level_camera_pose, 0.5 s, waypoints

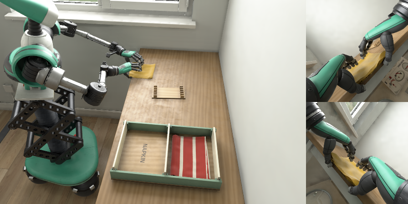R -120 965 1400, 59 76 28, 69 -65 32, 70, tips 15 6 125, 21 91 126, 4 92 125, -13 91 122, -27 91 109. L -110 966 1482, 55 76 -34, -65 64 41, 70, tips 15 -6 125, 21 -89 126, 4 -92 125, -13 -91 122, -27 -92 108. Base. Camera 975, 0 66 75, 100 0 0
R470741600559576528569435532070t500500500i500500500m500500500r500500500l500500500 L473742620555576466435564541070t500500500i500500500m500500500r500500500l500500500 B500500500

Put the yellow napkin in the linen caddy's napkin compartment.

R470737599553581525573441534053t500506500i500488500m500487500r500490500l500491501 L473737621550581469431559543059t500495499i500508500m500511500r500508500l500509501
